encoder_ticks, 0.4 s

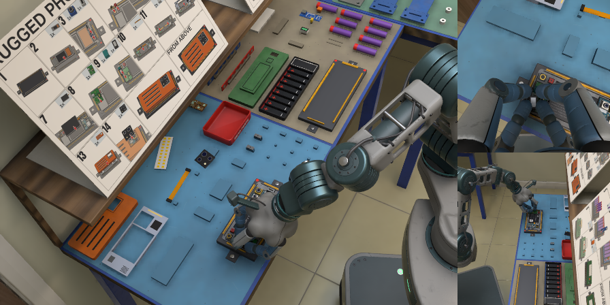R joints 78 -119 18 104 23 32 159, 526 52 47, 50 -1 -86, -62 -70 -36, 16, tips 0 -18 157, 17 0 157, 0 18 157, -17 0 157. Torso joints 463. Base. Camera 434 551 1061, 12 -58 -81, -99 -10 -8
2940,700,2248,3236,2308,2414,3863,16,0,-18,157,17,0,157,0,18,157,-17,0,157,463,0,0,2048

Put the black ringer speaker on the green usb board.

2942,699,2249,3239,2306,2410,3865,7,0,-13,157,12,0,157,0,13,157,-13,0,157,463,0,0,2048
